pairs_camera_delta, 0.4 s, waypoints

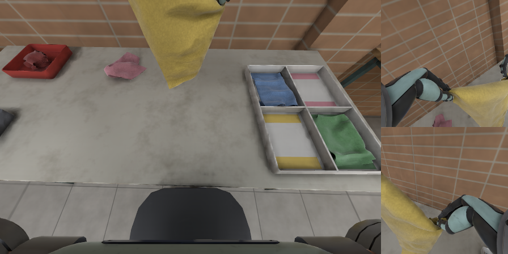R 66 -273 272, -64 29 71, 0 -92 38, 1, tips 13 34 103, 17 47 105, 3 50 105. L -150 -315 174, 39 28 88, -9 96 -27, 0, tips 12 -33 106, 18 -43 106, 3 -36 104. Base. Head 0 49. Camera 448, 0 -46 -89

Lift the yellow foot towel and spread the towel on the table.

R: position x=-2 y=+0 z=-1 rotation rx=+0.0 ry=+0.1 rz=-0.1 grip=-1 thumb thumb_x=+1 thumb_y=+14 thumb_z=-6 index index_x=+0 index_y=-11 index_z=-4 middle middle_x=+0 middle_y=-7 middle_z=-3 | L: position x=-2 y=+0 z=+0 rotation rx=+0.1 ry=+0.1 rz=-0.1 thumb thumb_x=+3 thumb_y=-26 thumb_z=-11 index index_x=-3 index_y=+18 index_z=-8 middle middle_x=+1 middle_y=+4 middle_z=-2 | base forward=+0 left=+0 turn_left=+0.0
